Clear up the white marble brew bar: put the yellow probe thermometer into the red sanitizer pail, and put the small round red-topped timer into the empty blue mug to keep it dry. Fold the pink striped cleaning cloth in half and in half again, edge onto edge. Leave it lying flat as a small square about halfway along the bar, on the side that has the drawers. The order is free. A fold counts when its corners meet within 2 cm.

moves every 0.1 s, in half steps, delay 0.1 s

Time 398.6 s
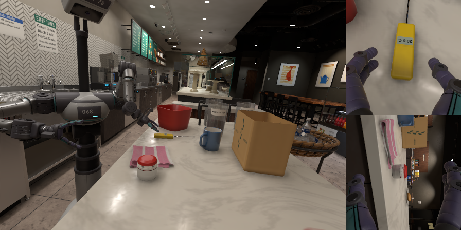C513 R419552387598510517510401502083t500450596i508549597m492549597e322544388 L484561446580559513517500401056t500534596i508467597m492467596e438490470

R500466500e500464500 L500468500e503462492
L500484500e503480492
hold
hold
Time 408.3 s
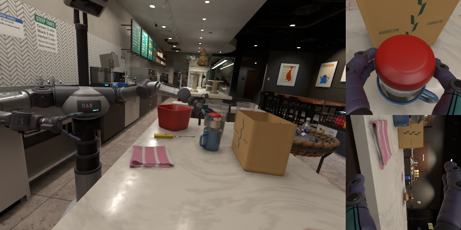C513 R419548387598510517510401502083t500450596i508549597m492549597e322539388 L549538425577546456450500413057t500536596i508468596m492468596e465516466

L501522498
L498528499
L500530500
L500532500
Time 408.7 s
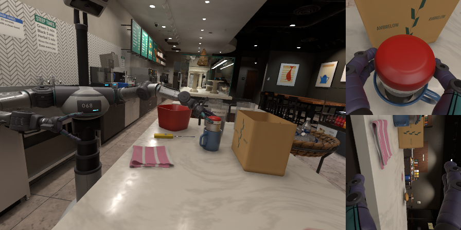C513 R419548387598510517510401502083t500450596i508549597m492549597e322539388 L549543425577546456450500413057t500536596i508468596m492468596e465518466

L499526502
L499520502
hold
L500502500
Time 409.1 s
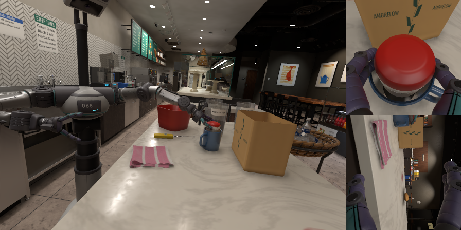C513 R419548387598510517510401502083t500450596i508549597m492549597e322539388 L549549425577546456450501413057t500536596i508468596m492468596e466520466

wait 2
Lt500491500i500506500m500506500
Lt500499500i500500501m500500501
Lt500501500i500499500m500499500
hold
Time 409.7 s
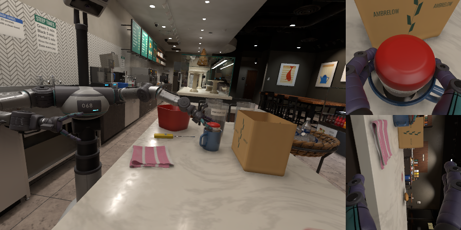C513 R419548387598510517510401502083t500450596i508549597m492549597e322539388 L549549425577546456450500413059t500536596i508467597m492466597e466520466

Lt500501500i500500499m500500499
Lt500502500i500497500m500498500
Lt500505500i500493500m500494500
Lt500504500
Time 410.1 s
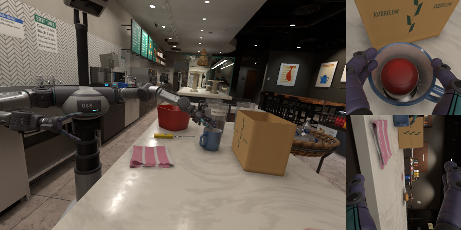C513 R419548387598510517510401502083t500450596i508549597m492549597e322539388 L549548425577546456450500413061t500538596i508466596m492465596e466520466

Lt500502500
Lm500498500
hold
hold
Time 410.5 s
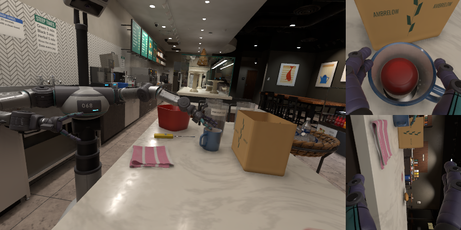C513 R419548387598510517510401502083t500450596i508549597m492549597e322539388 L549548425577546456450500413069t500541596i508460597m492461597e466520466

L494488505
L485468511
L469450515
L456444513
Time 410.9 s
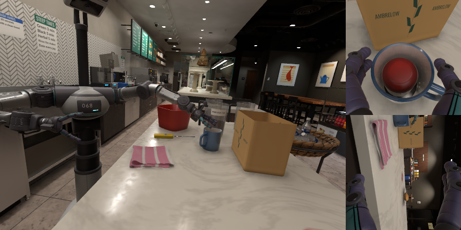C513 R419548387598510517510401502083t500450596i508549597m492549597e322539388 L547544426577546456450500413069t500541596i508460597m492460597e463510468

L443458500505504506500
L433484483515512516500
L426506469523516522500
L422522458525518523500e447498451
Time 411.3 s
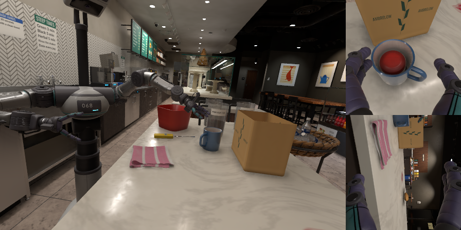C513 R419548387598510517510401502083t500450596i508549597m492549597e322539388 L534538424571554455445503416069t500541596i508460597m492460597e453500464

L420532454525518523500e453508453
L418536453525518523500e458514459
L419536451525518523500e466518465
L421534452524520525500e471522469
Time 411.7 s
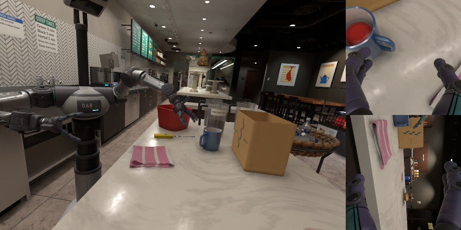C513 R419548387598510517510401502083t500450596i508549597m492549597e322539388 L519544415557571458435506424069t500541596i508460597m492460597e446501457

L421534452526520526500e477528471
L419534451525520523500e484528474
L419534451525518523500e491534479
L419534451524518525500
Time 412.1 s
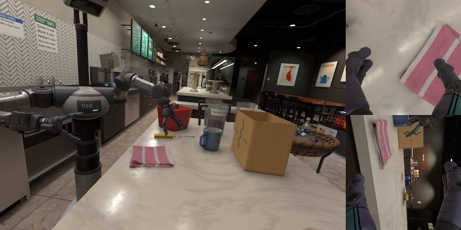C513 R419548387598510517510401501083t500450596i508549597m492549597e322539388 L502552405537587466424507435069t500541596i508460597m492460597e441507450

L427532457523518522500
L440526464519514519500
L459518475511510513500
L483508490505504506500
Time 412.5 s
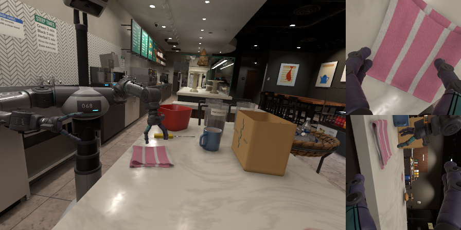C513 R419548387598510517510401502083t500450596i508549597m492549597e322539388 L487558395518596477416503446069t500541596i508460597m492460597e443516447

hold
L500500500500500500500
hold
L500510500
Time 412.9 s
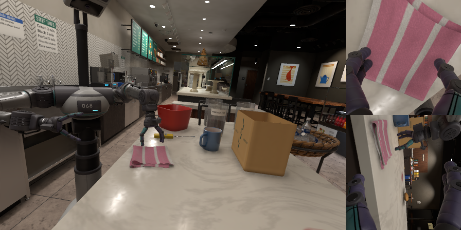C513 R419548387598510517510401502083t500450596i508549597m492549597e322539388 L485560394515597480415502447069t500541596i508460597m492460597e444520447

L500528500
L500540500
L499542502
L499538502
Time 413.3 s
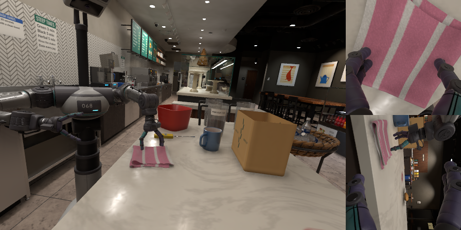C513 R419548387598510517510401501083t500450596i508549597m492549597e322539388 L485566394515597479415502447069t500541596i508460597m492460597e443521446

L500532500
L504522508503504502500
L511510523508510506500
L516504539514516508500
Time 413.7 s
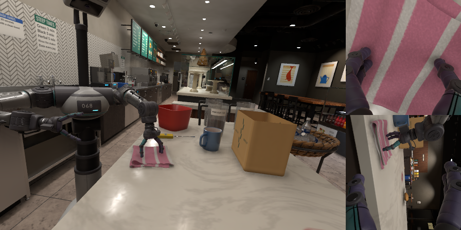C513 R419548387598510517510401501083t500450596i508549597m492549597e322539388 L485572395514597481414502449069t500541596i508460597m492460597e444523446

L519500551519522511500
L524500559523526512500m500499500
L525500560525528513500
L519500546520530510500
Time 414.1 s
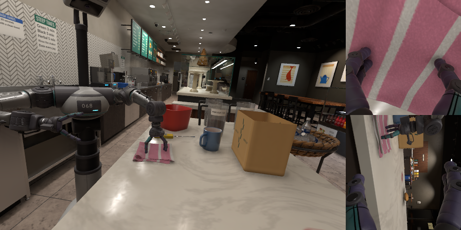C513 R419548387598510517510401502083t500450596i508549597m492549597e322539388 L488572405505600491407501462070t500541596i508460597m492460597e448523449

L508500523510534503500
L501500506503538500500
L500500500500540500500
L502500501500540500500
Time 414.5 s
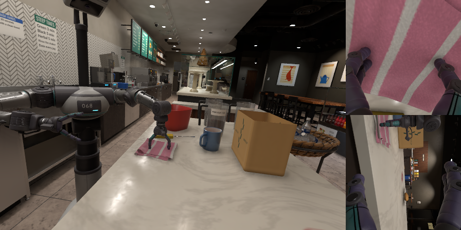C513 R419548387598510517510401502083t500450596i508549597m492549597e322539388 L490572411500600500401500486070t500541596i508460596m492460597e452525451

L500500500500538500500
L498500499500538500500
L500500500500540500500
L499500502500540500500
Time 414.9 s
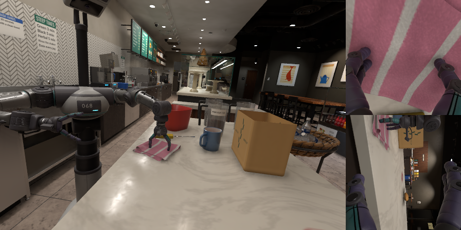C513 R419548387598510517510401502083t500450596i508549597m492549597e322539388 L491572411500600500402500519070t500541596i508460596m492460597e452525451

L499500502500538500500
L500500500500538500500
L500500500500540500500t500501500
L500500500500540500500
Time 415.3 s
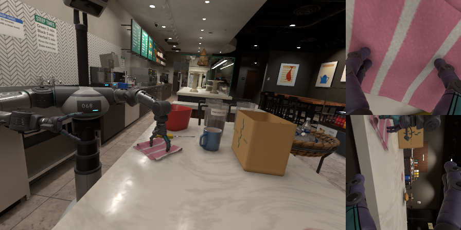C513 R419548387598510517510401502083t500450596i508549597m492549597e322539388 L491572411500600500411500546070t500541596i508460596m492460597e452524451

L500500500500540500500
L500500500500540500500
L500500500500538500500i500500501
L500500500500538500500
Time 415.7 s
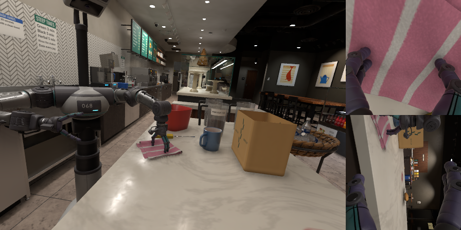C513 R419548387598510517510401502083t500450596i508549597m492549597e322539388 L491572411500600500426500568071t500541596i508460596m492460597e453524451

L502500501500538500500
L499500502500540500500t500499500
L499500502500540500500
L500500500502540501500
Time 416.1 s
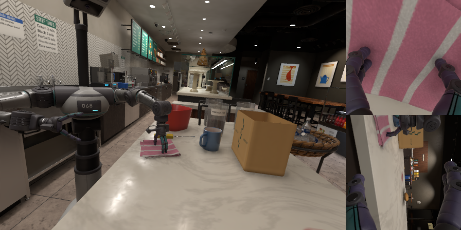C513 R419548387598510517510401502083t500450596i508549597m492549597e322539388 L491572411500600500448500586071t500541596i508459597m492459597e453524451

L500500500502538501500
L500500500500538500500
L499500502500540500500i500501499
L499500502500540500500
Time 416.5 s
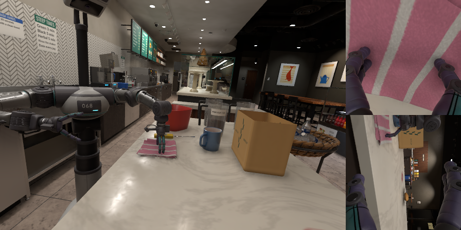C513 R419548387598510517510401502083t500450596i508549597m492549597e322539388 L491572411500600500479500598070t500541596i508459597m492459597e453525452

L500500500500538500500
L500500500500538500500
L500500500500540500500
L500500500500540500500
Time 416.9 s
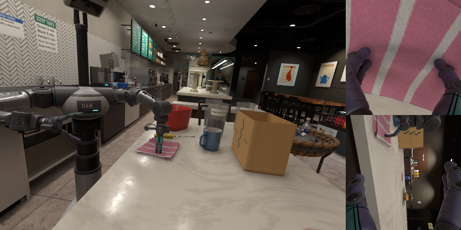C513 R419548387598510517510401502083t500450596i508549597m492549597e322539388 L491572411500600500504500600070t500541596i508460596m492459597e453525452

L499500502501538498500
L500500503500538500500
L500500500500540500500m500501500
L500500500500540500500
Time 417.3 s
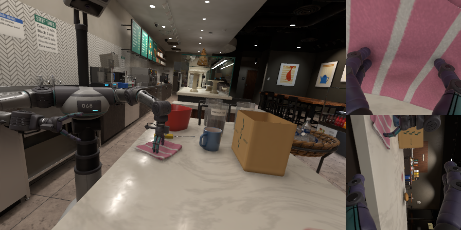C513 R419548387598510517510401502083t500450596i508549597m492549597e322539388 L491572411500600500536500593070t500541596i508460596m492459597e454524452

L500500500500538500500
L500500500500536500500
L500500500500530500500
L499490502500520500500
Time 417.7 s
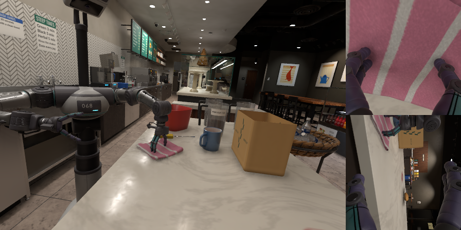C513 R419548387598510517510401502083t500450596i508549597m492549597e322539388 L491572411500600500560500580069t500541596i508460596m492460597e454524452

L499472502
L500456500
L500452500
L500452500
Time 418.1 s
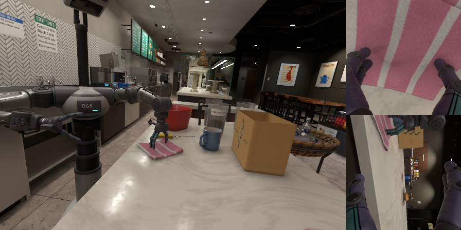C513 R419548387598510517510401502083t500450596i508549597m492549597e322539388 L491567411500600500565500576069t500541596i508460596m492460597e454522452

L499452502
L499464504
L499482502
hold
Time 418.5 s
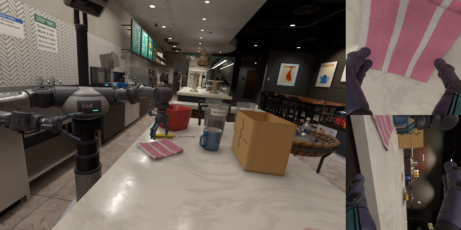C513 R419548387598510517510401502083t500450596i508549597m492549597e322539388 L491557411500600500565500576069t500541596i508460596m492460597e455522453

L500500500
hold
hold
L493502500500498500500t500499500i500501500m500501500e488468496
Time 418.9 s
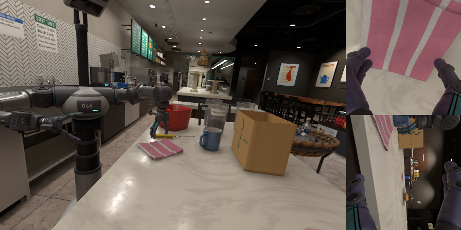C513 R419548387598510517510401502083t500450596i508549597m492549597e322539388 L490557411500600500565500576069t500541596i508460596m492460597e455523453

L485504504500494500500i500503500m500502500
L476506510500490500500
L472508512500486500500t500494501i500506501m500505501
L469510512500486500500t500499500i500503500m500502500
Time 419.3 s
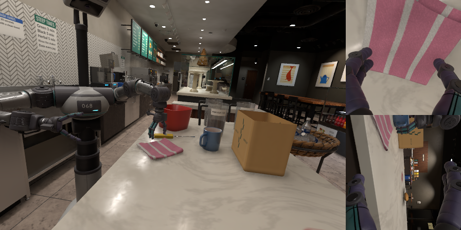C513 R419548387598510517510401502083t500450596i508549597m492549597e322539388 L488558412500600500561500579067t500540596i508462596m492461597e450513453

L469510512500486500500t500497500i500505500m500505500
L468510514500486500500t500498500m500504500
L469510512500488500500t500497500i500505500m500505500
L469510512500488500500t500497500m500505500
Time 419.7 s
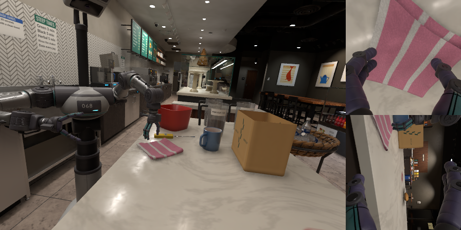C513 R419548387598510517510401502083t500450596i508549597m492549597e322539388 L480561414500600500552500586058t500536596i508467596m492467597e442503454

L469510512500486500500t500497500i500505501m500505500
L469510512500486500500t500497500m500505500
L469508512500486500500t500496500i500504500m500505500
L473508510500488500500t500496500i500503500e488484506
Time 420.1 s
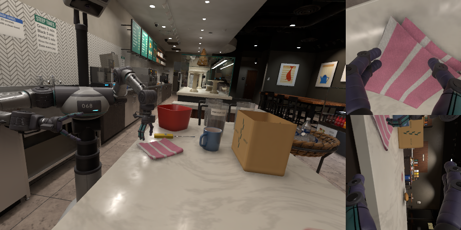C513 R419548387598510517510401502083t500450596i508549597m492549597e322539388 L473563417500600500543500590050t500533596i508472597m492472597e437499454

L480506507502492501500t500496500m500502500e497488508
L489502505t500497500
L496500502500498500500t500496500
Li500504500m500503500
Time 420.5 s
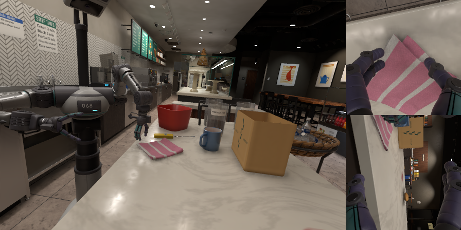C513 R419548387598510517510401501083t500450596i508549597m492549597e322539388 L470564418500600501539499592043t500529596i508474597m492474597e436497455

Lt500499500i500501500m500501500
L502500501499502502500t500499500
L500502500501506506500
L500506500502512511500t500498500i500501500m500501500
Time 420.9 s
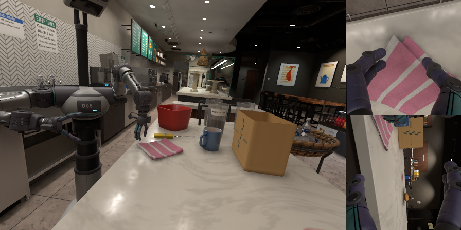C513 R419548387598510517510401501083t500450596i508549597m492549597e322539388 L470564418500600500539500592040t500527596i508476597m492476597e436497455

L502508501503520517500t500497500i500503500m500503500
L502510501503524520500t500492498i500507499m500507499
L502512501505524521500t500499500i500501500m500501500
L502512501505524521500t500493499i500505499m500505499
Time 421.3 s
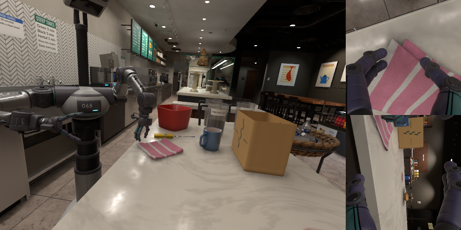C513 R419548387598510517510401502083t500450596i508549597m492549597e322539388 L470566418487599503552504585031t500522596i508479597m492479596e444501455

L502512501503524520500t500501500i500499500m500499500
L502514501503520517500t500501500
L500518500502512511500
L500518500
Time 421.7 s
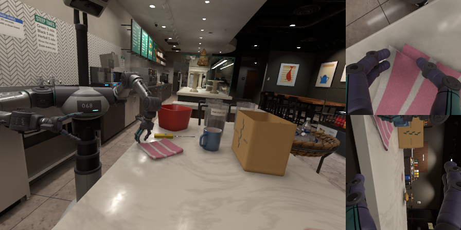C513 R419548387598510517510401502083t500450596i508549597m492549597e322539388 L470569418475596508564510577030t500521596i508480596m492480596e449507455

L499516502
L499514502500502500500t500499500i500501500m500501500
L498508499500506500500t500497500i500502500m500502500
L498504496499510502500t500488497i500509498m500509498
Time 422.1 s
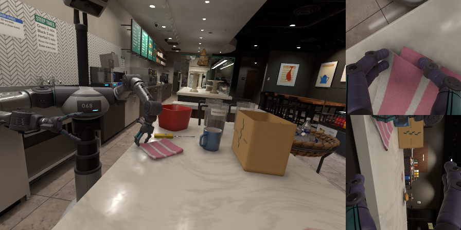C513 R419548387598510517510401502083t500450596i508549597m492549597e322539388 L470572418474596509565510575031t500522595i508479596m492479596e449509454

L499504494499512502500t500479492i500516495m500516495
L499504494498514503500t500474488i500521493m500521493
L499500494498516503500t500483492i500515495m500516495
L498500496497518500500t500497501i500505500m500506500
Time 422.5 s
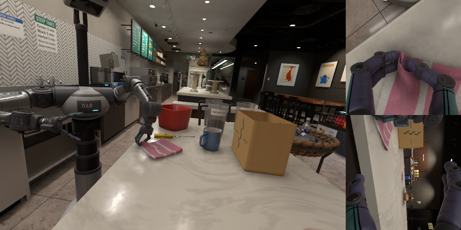C513 R419548387598510517510401501083t500450596i508549597m492549597e322539388 L470573417474596510572512569000t500504590i508493593m492492593e450511454

L498500496497522500500t500502503i500500501m500501501
L498500496498522503500t500503503i500499501m500499501
L500500497500514503500i500500501m500500501
hold
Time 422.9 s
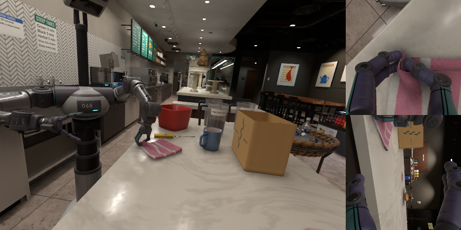C513 R419548387598510517510401502083t500450596i508549597m492549597e322539388 L469573416474596512581514557002t500506593i508492595m492493594e450512453

L500500500t500501501m500499501
Lt500501501m500499501
hold
L500500503501490498500t500503501i500498500m500497501
L502500504502480497500t500504502i500497501m500496502
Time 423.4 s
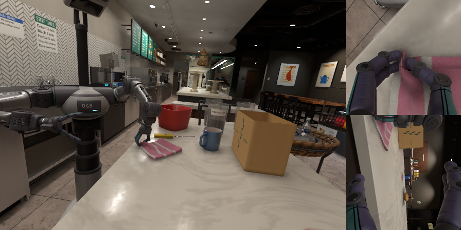C513 R419548387598510517510401502083t500450596i508549597m492549597e322539388 L469573416474596513581514557003t500507594i508493596m492493595e450512453

L501500506501478496500t500509502i500492501m500491502
L501500506501480496500t500506502i500496501m500495502
L501502506501482498500t500508501i500494500m500492501
L501502506503484500500t500505501i500498500m500495501
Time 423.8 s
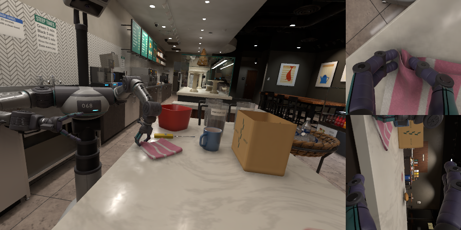C513 R419548387598510517510401502083t500450596i508549597m492549597e322539388 L470572417475596510572511569014t500513596i508487596m492488596e449510454

L501502506503486500500t500509501i500495500m500491501
L499502504501490498500t500512500i500493500m500489500
L500502503500494500500t500513500m500489500
L502500501t500511500i500496500m500491500
